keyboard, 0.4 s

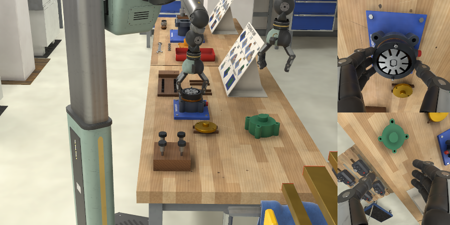R 419 548 1673, -4 100 -2, -90 -3 44, 75, tips 0 -47 145, 23 45 146, 0 45 147, -23 45 147. L 107 711 1812, -2 100 0, 100 2 -2, 82, tips 0 50 145, 23 -44 146, 0 -50 146, -23 -43 146. Base. Camera 806, 1 41 91, 100 -1 0

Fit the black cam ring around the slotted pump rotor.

R> x1 L> a1 z13 thumb 0 10 -1 index 0 -12 1 middle 0 -10 1 ring 0 -14 1
